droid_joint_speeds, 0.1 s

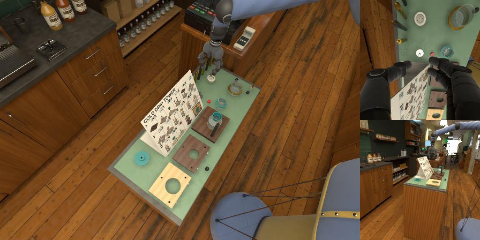R joints 104 44 -125 85 -67 12 -49, 847 -421 1099, -1 0 -100, -100 0 1, 40, tips 0 -32 176, 15 30 178, -15 30 178. Torso joints 929. Base. Camera 593 352 1910, 21 -43 -88, -82 -56 8

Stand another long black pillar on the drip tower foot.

[-0.13, -0.09, -0.06, -0.65, 0.08, 0.24, -0.49, 0.74, 0.000, 0.000, 0.000, 0.000, 0.000, 0.000, 0.000, 0.000, 0.000, 0.000, 0.000, 0.000, 0.00]
